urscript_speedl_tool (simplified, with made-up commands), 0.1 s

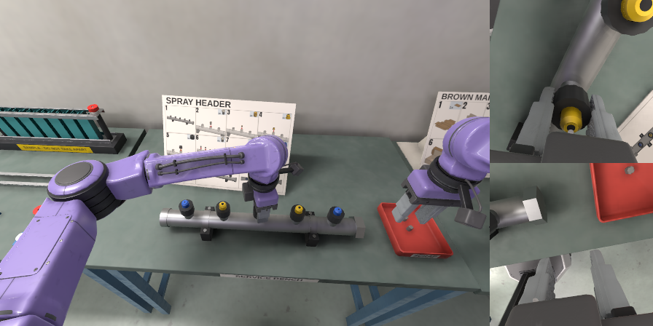R 364 434 259, 0 100 0, 100 0 -8, 40. L 41 521 323, 0 100 0, -20 0 98, 37. Base. Head 5 46. Camera 626, 0 72 69, 100 0 0

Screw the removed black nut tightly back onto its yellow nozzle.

right: speedl(in_tool([0.000, 0.000, 0.000, 0.00, 0.00, 0.00]), a=5)
right: rq_move(147)
left: speedl(in_tool([0.000, 0.000, 0.000, 0.00, 0.00, 0.00]), a=5)
left: rq_move(109)
set_base([0.000, 0.000, 0.00])
set_head([0.00, 0.00])
